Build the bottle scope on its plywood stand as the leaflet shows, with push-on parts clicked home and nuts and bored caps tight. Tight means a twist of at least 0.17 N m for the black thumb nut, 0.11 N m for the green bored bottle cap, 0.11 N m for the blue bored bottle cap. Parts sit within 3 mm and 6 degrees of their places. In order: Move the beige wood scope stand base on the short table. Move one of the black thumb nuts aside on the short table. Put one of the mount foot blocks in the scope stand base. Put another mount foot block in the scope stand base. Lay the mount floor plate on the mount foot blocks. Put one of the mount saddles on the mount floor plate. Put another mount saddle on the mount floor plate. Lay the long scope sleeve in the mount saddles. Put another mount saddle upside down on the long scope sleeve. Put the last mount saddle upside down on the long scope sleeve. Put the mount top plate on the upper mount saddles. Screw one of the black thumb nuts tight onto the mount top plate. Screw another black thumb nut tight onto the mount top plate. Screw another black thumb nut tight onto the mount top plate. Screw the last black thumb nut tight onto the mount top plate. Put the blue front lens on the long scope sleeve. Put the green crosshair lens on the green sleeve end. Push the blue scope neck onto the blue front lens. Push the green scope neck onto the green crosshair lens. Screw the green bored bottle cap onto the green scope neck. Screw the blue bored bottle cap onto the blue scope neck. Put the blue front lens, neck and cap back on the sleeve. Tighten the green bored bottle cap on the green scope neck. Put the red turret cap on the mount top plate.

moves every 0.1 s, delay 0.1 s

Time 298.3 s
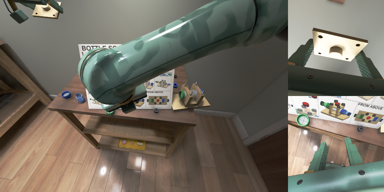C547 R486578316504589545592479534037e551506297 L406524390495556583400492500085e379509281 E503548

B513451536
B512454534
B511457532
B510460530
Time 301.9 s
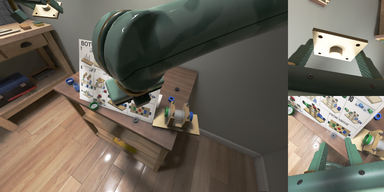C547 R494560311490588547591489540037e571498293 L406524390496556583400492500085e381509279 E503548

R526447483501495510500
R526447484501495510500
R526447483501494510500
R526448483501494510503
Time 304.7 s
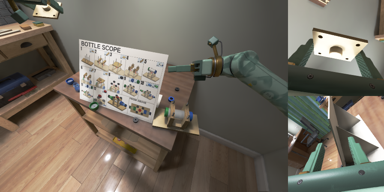C547 R519562345405522523531550581050e614567276 L406524390495556583400492500085e381509279 E503548

R481504504500501500500
R485503503
R488502502
R490502502
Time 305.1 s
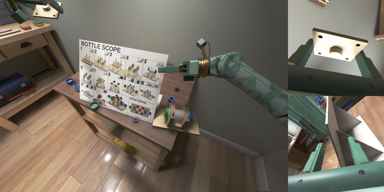C547 R512564347405522524532550580050e610568280 L406524390495556583400492500085e381509279 E503548

R494501501
hold
hold
R500499499500500500460
R500499499500500500460
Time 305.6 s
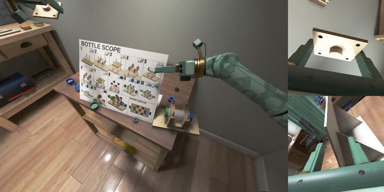C547 R510564348405522524532550580050e609568281 L406524390495556583400492500085e381509279 E503548

R500499499500500500460
R501499499500500500483
hold
R500500500
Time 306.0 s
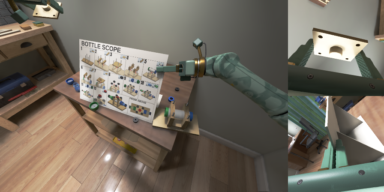C547 R510564347405522523532550580003e609568281 L406524390495556583400492500085e381509279 E503548

hold
hold
R500500501
R499500504
R498500508
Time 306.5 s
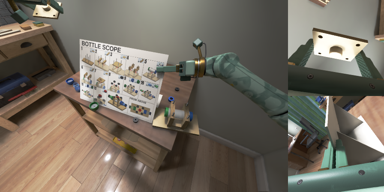C547 R510564348405522523531550581003e608568281 L406524390495556583400492500085e380509279 E503548

R497499511
R497499513e494496508
R498499513e494495508
R498499512
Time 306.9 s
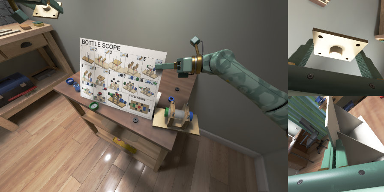C547 R509564352405522523531550581003e606568284 L406524390495556583400492500085e381509279 E503548

R498498510
R498498509
R499499506
hold
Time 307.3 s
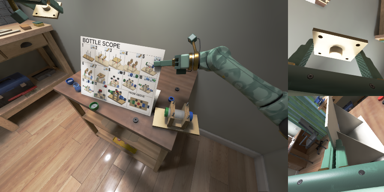C547 R508564357405522523531550581003e602567287 L406524390495556583400492500085e381509279 E503548

hold
hold
R504499504500501500500
R508499510
R510499514500502500500
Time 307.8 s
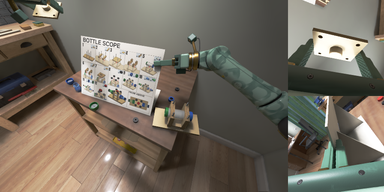C547 R509564358405522523531550581003e601567288 L406524390495556583400492500085e381509279 E503548

R509499515500503500500
R507499517500504500500
R502499520500503500500
R495499521500503500500
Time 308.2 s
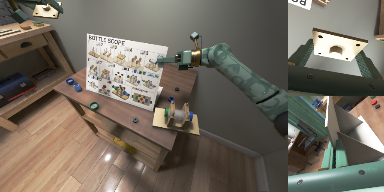C547 R512564365406522525533550580003e599567289 L405524390495556583400492500085e381509279 E503548

R488499519500503500500
R482499516
R478499513
R476500512
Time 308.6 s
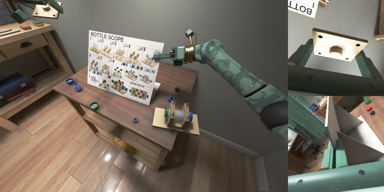C547 R508564373407522528536550579003e592565294 L406524390495556583400492500085e381509279 E503548

R476499512
R476499511
R477499511
R481499509
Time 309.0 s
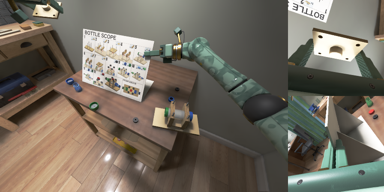C547 R496564379407522528536550579003e578563300 L406524390495556583400492500085e381509279 E503548

R485500507
R488500506e488493504
R490500504500500500537
R494500502
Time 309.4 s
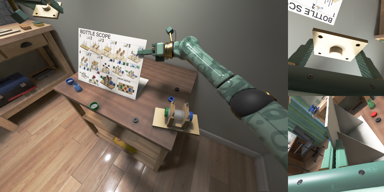C547 R490564383407522528536550579003e572561302 L406524390495556583400492500085e381509279 E503548

hold
hold
hold
hold
R507497497
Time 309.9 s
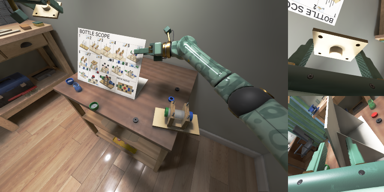C547 R488564383407522528536550579040e571561303 L406524390495556583400492500085e381509279 E503548

R516495495
R524494493
R527494490500500499500
R527497484498500496500
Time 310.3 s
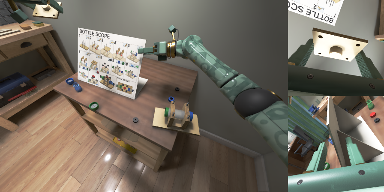C547 R496562381407522529536550579040e580561300 L406524390496556583400492500085e381509279 E503548

R525501477496500491500
R524507465494500483500
R523514455491500476524
R520515456490500475500e532464489
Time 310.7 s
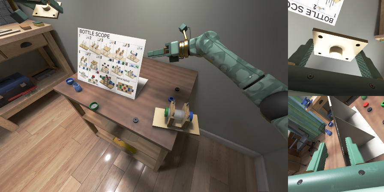C547 R507564369413541527546548575040e597554294 L405524390496556583400492500085e380509279 E503548

R517513463491500478540
R516511469492501479535
R515510470492501479527
R516511468491501478500
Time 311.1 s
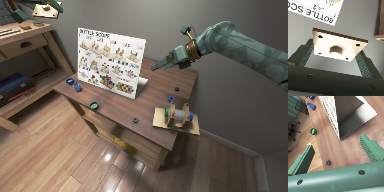C547 R514570355430567522560540569099e603544292 L405524390495556583400492500085e381509279 E503548

R518511465490501476500
R522512459490501473500
R525513453490502470500
R526512452490502470500
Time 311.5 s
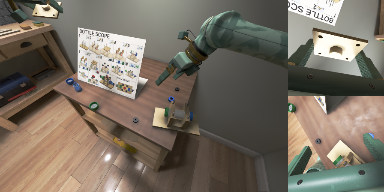C547 R522575340458590513573525563108e604532291 L405524390495556583400492500085e381509279 E503548

R525511455490502473500
R519508466493501480500
R512504478495500487500
R505502489
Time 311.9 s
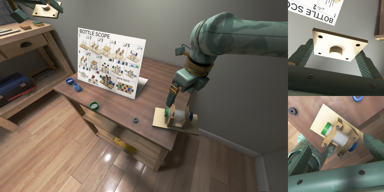C547 R533580321496600502581502559108e601519290 L406524390495556583400492500085e381509279 E503548

R501500496499500498500
hold
hold
R501506500
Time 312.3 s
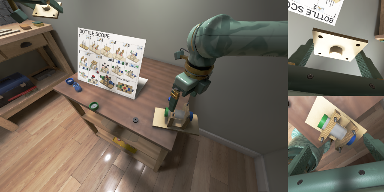C547 R533580319500600500581500559108e600519291 L406524390495556583400492500085e381509279 E503548

R502513500
R502518499500500501500
R502519499
R502517499
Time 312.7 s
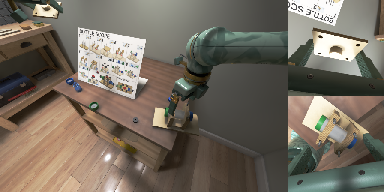C547 R534587319499600500581501559108e602524291 L406524390495556583400492500085e381509279 E503548

R501513499
R500510499
R500509499
R500506500
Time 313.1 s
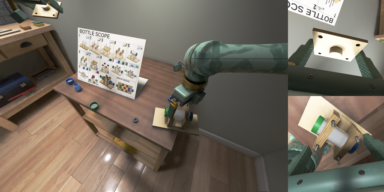C547 R535593319499600500581501559108e602527292 L405524390495556583400492500085e381509279 E503548

hold
hold
R500499499501499500460
R500499499501499500460
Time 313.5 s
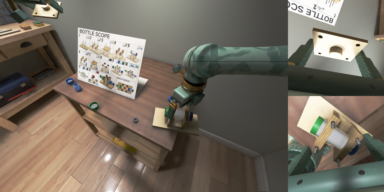C547 R535593319499600500581501559108e602527292 L406524390495556583400492500085e381509279 E503548

R500499499500500500460
R500499499500500500490
R500499499500500500490
R500499499500500500490
hold
R500497499
R500494499
R500492499
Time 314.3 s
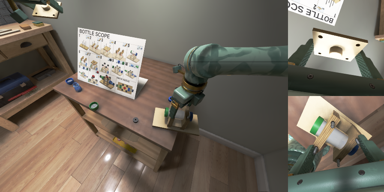C547 R535593319499600500580501559089e602527292 L406524390495556583400492500085e381509279 E503548

R499491500
R499493500
R500495499
R500493499
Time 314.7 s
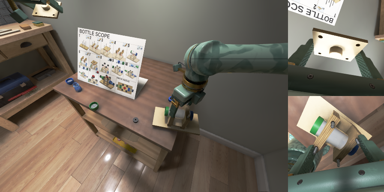C547 R534592319499600500580501559089e602526292 L405524390495556583400492500085e381509279 E503548

hold
hold
R495497503
R489497508500501500500
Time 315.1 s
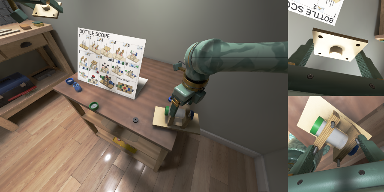C547 R534591319499600500580501559089e601526292 L405524390495556583400492500085e380509279 E503548

R485496511
R482496512501502501500
R482496513
R482496513500501500500
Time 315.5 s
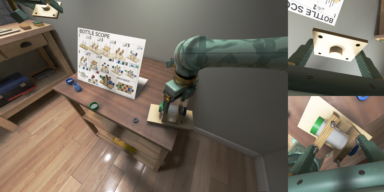C547 R527591324499600500582501558089e596525295 L406524390495556583400492500085e381509279 E503548

R481496513500501500500
R481496513501501500500
R482496513501501500500
R483497513501502500500
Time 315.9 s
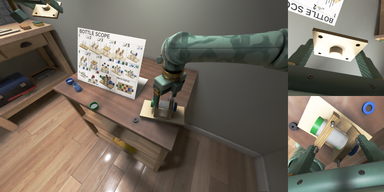C547 R518591331499600500583501556089e584526300 L405524390495556583400492500085e381509279 E503548

R484497512
R485498511
R491499506
R497501502500501500500
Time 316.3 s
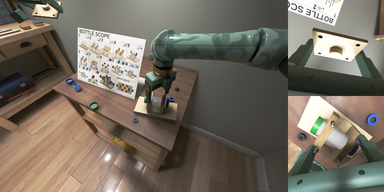C547 R512592336499600501583500555089e577527303 L406524390495556583400492500085e381509279 E503548

R500502500
R500502499
R500500498
R500500499500500501500
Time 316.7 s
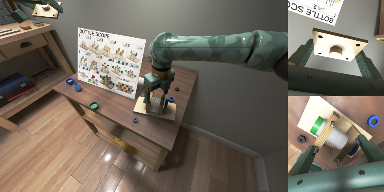C547 R512593336500600501584500554089e577528303 L406524390495556583400492500085e381509279 E503548

hold
hold
R500502499499500500519
hold
R500502499
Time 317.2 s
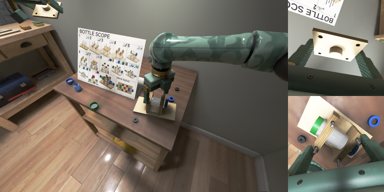C547 R512593336500600501584500555108e577528303 L405524390495556583400492500085e381509279 E503548

hold
hold
hold
R500492499 L508503496498503501500
R501482499 L518508491496506503500
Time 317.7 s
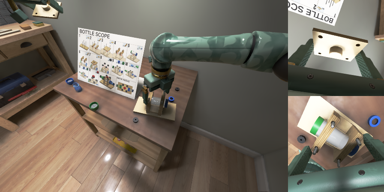C547 R512592336499600501584500554108e577527303 L407525389497557582400491502085e381509279 E503548

R505472496 L532516484493511506500
R510468489500499501500 L544522478490515508500
R524476476500498500500 L552526475488518509500e508494506
R538488465500498500500 L555528474487520510500e511494509
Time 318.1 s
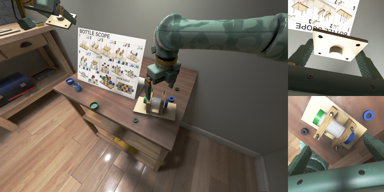C547 R515582333499600501583501555108e580522301 L421532382504565575403483520085e381509280 E503548

R544493459500497500500 L557529472487522510500e513496512
R541495461499497500500 L556530472487524509500e515497514
R530497470499498499500 L555529472487527508500e516500516
R519498481499499499500 L555529471487529507500e519502519
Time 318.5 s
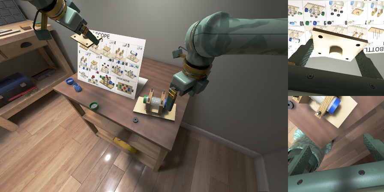C547 R533579317498600502581500559108e599518291 L445545371517580558419477555085e386507284 E503548

R509499490 L556530471488531506500
L556528472489531504500
R501500499 L555528472490531502500
L555528471491531501500
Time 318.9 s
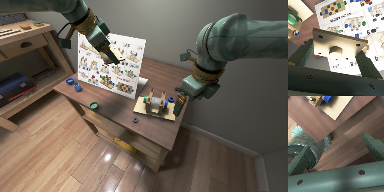C547 R536579314499600501581500559108e605518287 L473560357532590528460486590085e398511296 E503548

L555527471492529498500e527517522
L555526471494527496500e529518521
L555525472495525495500
L554526473495524495500
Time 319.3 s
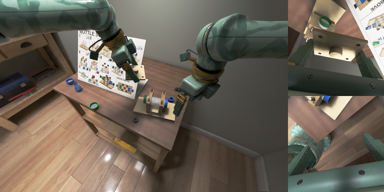C547 R536579314499600501581500559108e605518287 L493570346541591506495495600085e408516303 E503548

L548524475495521495500
L538522479496518496500
L522519488498510498500
L508517495500503499500
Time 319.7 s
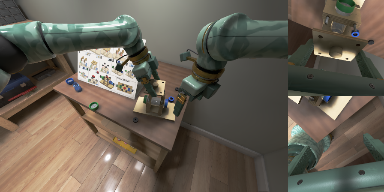C547 R536579314499600501581500559108e604518287 L513582336545588487525502597085e423529311 E503548

L501510499
hold
hold
hold
L501503500
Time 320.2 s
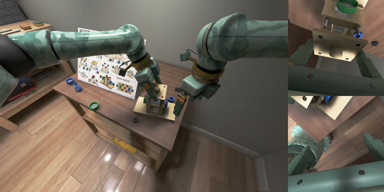C547 R536579314499600501581500559108e604518287 L513584336546588487526501597085e423531311 E503548

L501506501
L501508501500500501500
L501507500e504501501
L501506499e501500500
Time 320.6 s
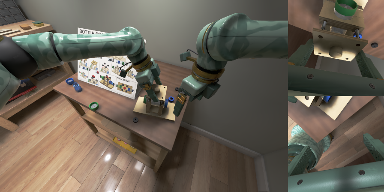C547 R536579314499600501581500559108e605518287 L513587336545588487526501597085e424532311 E503548

L501505499e500501500
L500506499
L500505499
hold
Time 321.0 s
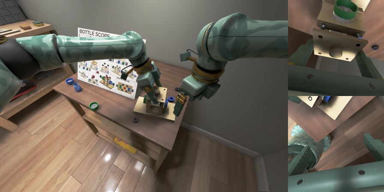C547 R536579313499600501581500559108e605518287 L514590336545588487526501597085e424533311 E503548

L500500500
hold
hold
L500503499
L500507499
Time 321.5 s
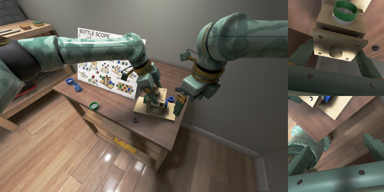C547 R536578314499600501581500559108e605518287 L514590336545588487526501597085e424534312 E503548

L500508500
L500507500500500500514
L499505499501500500511
hold
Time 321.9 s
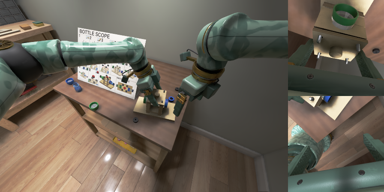C547 R536578314499600501581500559108e605518287 L514594336545588487526502597085e425535312 E503548

L500500500500500500500
hold
hold
hold
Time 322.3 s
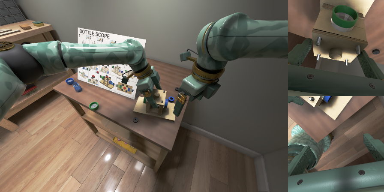C547 R536578313499600501581500559108e605518287 L514594336545588487526501597096e424536312 E503548

L500498499
L500496499500500500495
hold
L500499500500500500495
hold
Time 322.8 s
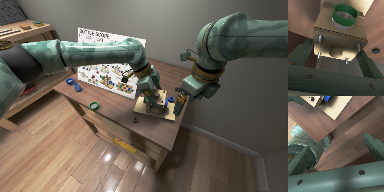C547 R536578314499600501581500559108e605518287 L514593336545588487526501597086e424535312 E503548

L500499499500500500495
hold
hold
L499501500
L499502500500501500500
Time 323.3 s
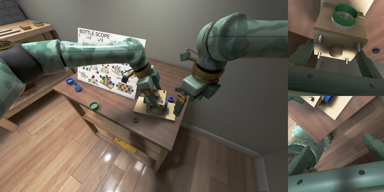C547 R536578313499600501581500559108e605518287 L514593336545588487526501597085e424535312 E503548

hold
hold
L500501499500500500514
L500501499500500500511
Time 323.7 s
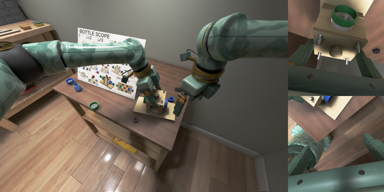C547 R536578314499600501581500559108e605518287 L513594336545588487527501596085e424536312 E503548

hold
hold
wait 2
L496492501
L490484503500499501500
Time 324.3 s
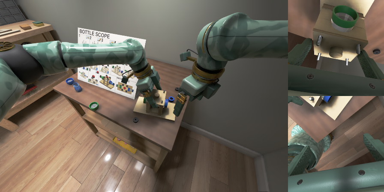C547 R536578313499600501581500559108e605518287 L513594336545588486527501596096e424535311 E503548

L477477506499494504500
L465475510497489508493
L460477511496486510500e484470491
L460481510496484511460e486473491
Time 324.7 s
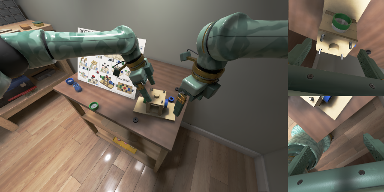C547 R536578314499600501581500559108e605518287 L502584340539591489515505599089e417526309 E503548

L465488507497484511465e489479492
L472497501497485511486
L481500491498483511500
L489504480498481512500
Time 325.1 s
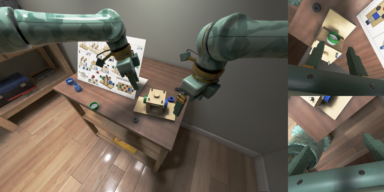C547 R536579313499600501581500559108e605518287 L488581342526596493489510599046e413517305 E503548

L497519470499480512500
L503535465500480512500
L505542466501481511500e524490503
L505541471501483510500
